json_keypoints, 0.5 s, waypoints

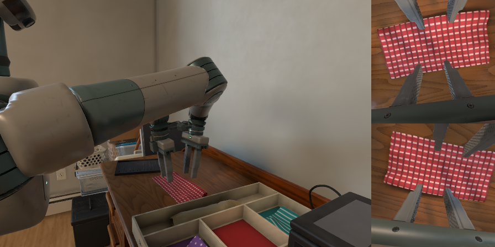R 623 124 56, -14 0 -99, -5 100 0, 46. L 526 145 54, 16 1 -99, -2 -100 -1, 46. Base. Camera 158 -584 423, 52 84 -18, 85 -52 2
{"right": {"points": [640.2, 124.5, 175.0, 624.5, 91.1, 56.1, 621.4, 156.9, 56.3]}, "left": {"points": [507.6, 143.9, 172.2, 525.5, 111.7, 53.4, 526.9, 177.7, 54.0]}, "base": [0.0, 0.0, 0.000]}

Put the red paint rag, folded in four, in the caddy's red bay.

{"right": {"points": [638.8, 136.3, 134.2, 622.4, 102.8, 15.5, 621.6, 168.7, 15.3]}, "left": {"points": [507.2, 136.0, 133.9, 526.8, 102.9, 15.6, 526.1, 168.8, 15.4]}}
